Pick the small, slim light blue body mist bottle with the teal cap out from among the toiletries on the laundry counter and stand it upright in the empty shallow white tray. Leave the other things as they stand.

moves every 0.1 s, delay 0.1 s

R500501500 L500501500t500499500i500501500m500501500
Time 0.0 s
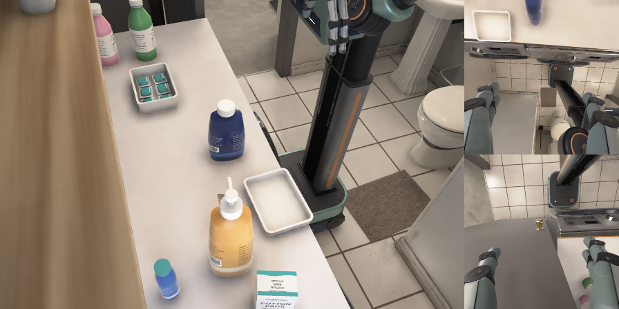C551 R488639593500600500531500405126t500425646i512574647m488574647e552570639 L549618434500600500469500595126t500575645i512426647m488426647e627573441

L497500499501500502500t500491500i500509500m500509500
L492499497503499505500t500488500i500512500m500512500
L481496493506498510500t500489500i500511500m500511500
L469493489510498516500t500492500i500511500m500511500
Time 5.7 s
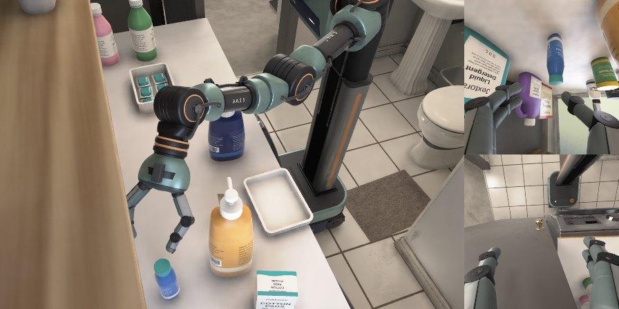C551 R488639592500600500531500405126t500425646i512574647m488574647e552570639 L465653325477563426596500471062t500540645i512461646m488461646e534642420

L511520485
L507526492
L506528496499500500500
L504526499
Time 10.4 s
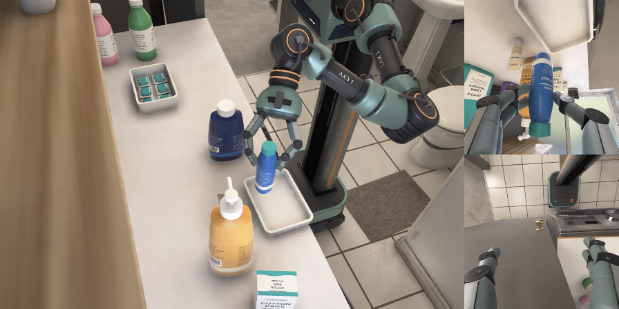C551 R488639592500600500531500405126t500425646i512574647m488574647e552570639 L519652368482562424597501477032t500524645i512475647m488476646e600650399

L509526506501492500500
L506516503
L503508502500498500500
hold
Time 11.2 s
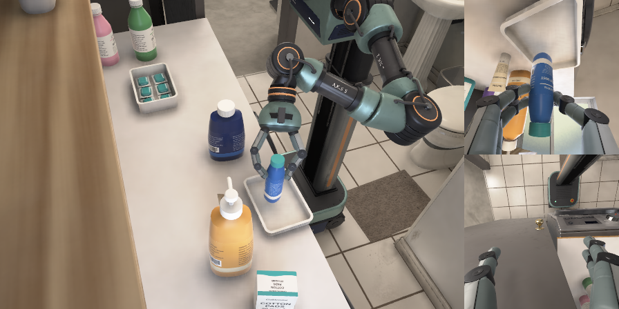C551 R488639592500600500531500405126t500425646i512574647m488574647e552570639 L524664370492563423600501490032t500524645i512475647m488476646e601654400

L501509501504500499500
L501514500505500499500
L501516500506500499500
L501514500
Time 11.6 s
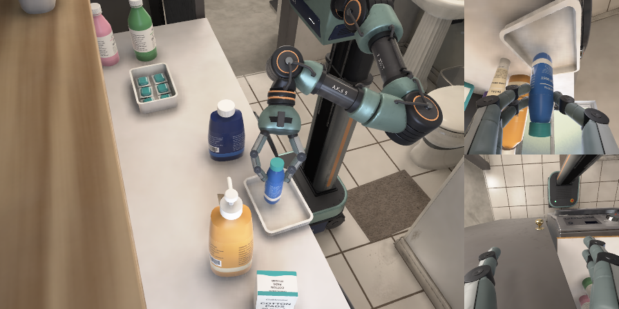C551 R488639592500600500531500405126t500425646i512574647m488574647e552570639 L524667371493567426600500490032t500524645i512475647m488476646e602654400

L501510501
L501506501
L500503501
hold
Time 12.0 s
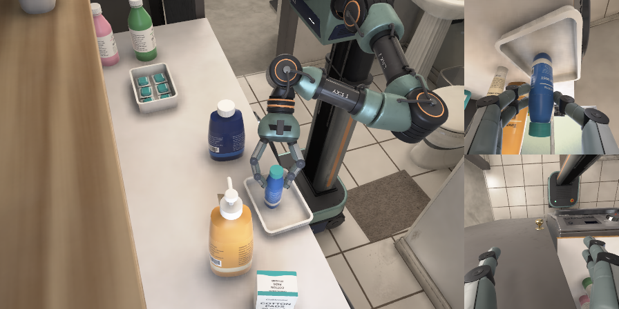C551 R488639592500600500531500405126t500425646i512574647m488574647e552570639 L524672370493569428600500490032t500524645i512475647m488476646e604652400

hold
hold
Lt500495499i500505499m500504499
Lt500500501i500501500m500501500
Lt500501500i500498500m500498500
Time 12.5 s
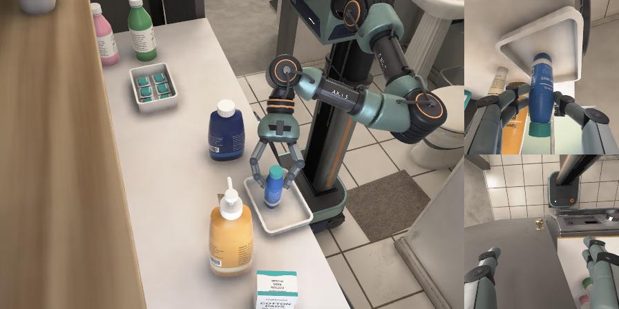C551 R488639592500600500531500405126t500425646i512574647m488574647e552570639 L524672371493569428600500490032t500525645i512475647m488476646e603653400

Lt500502500i500497500m500497500
Lt500503499i500496500m500496500
Lt500508500i500492500m500492500
Lt500516500i500485500m500485500
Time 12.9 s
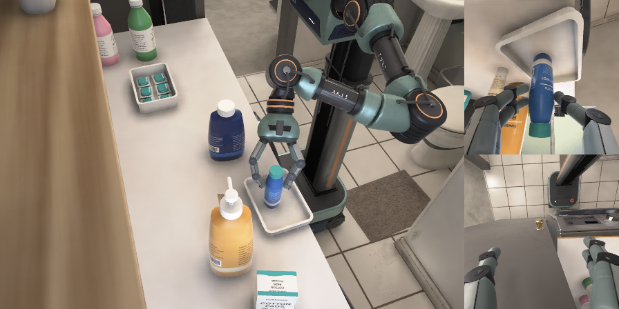C551 R488639592500600500531500405126t500425646i512574647m488574647e552570639 L524672371493569428600500490039t500528645i512472647m488472646e603653400

Lt500514500m500486500
Li500491500
Lt500504500
hold
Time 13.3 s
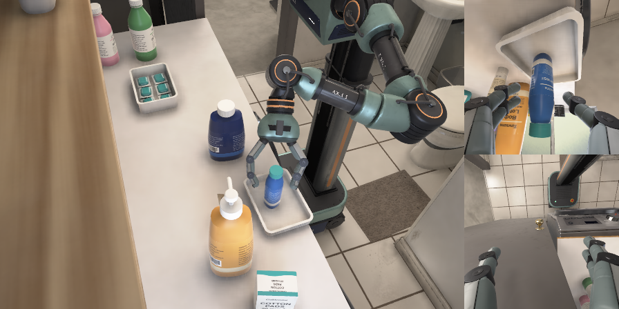C551 R488639592500600500531500405126t500425646i512574647m488574647e552570639 L524672371493569428600500490068t500543645i512458647m488458647e603653400

hold
L501499500
L501496500498500501500
L501491500494500501500
L501485500490500501500
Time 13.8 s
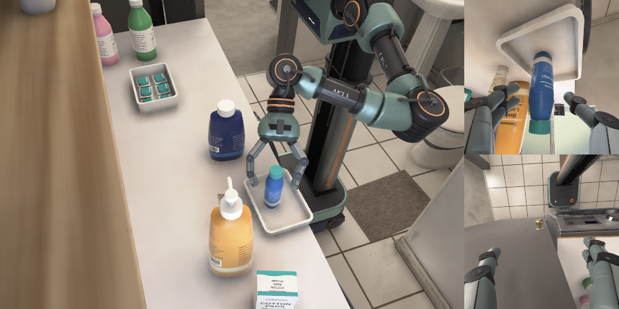C551 R488639592500600500531500405126t500425646i512574647m488574647e552570639 L524671370493568427600500490069t500544646i512457647m488457647e604651400

L500480500487500501500
L500475499484500501500
L501473498482500502500
L501472498481500502500
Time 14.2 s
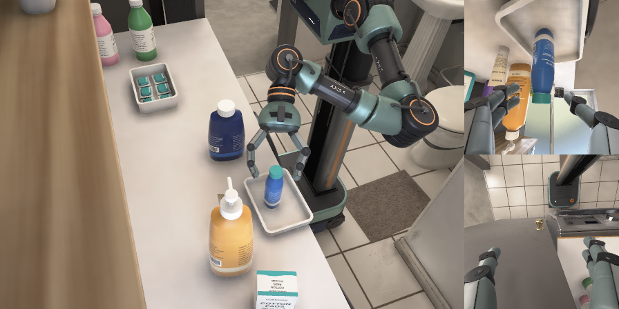C551 R488639592500600500531500405126t500425646i512574647m488574647e552570639 L523661370491552415599500490070t500544646i512457647m488457647e601657401

L501472498481500501500
L501473498481500502500
L501474497480500502500
L500475498481500502500
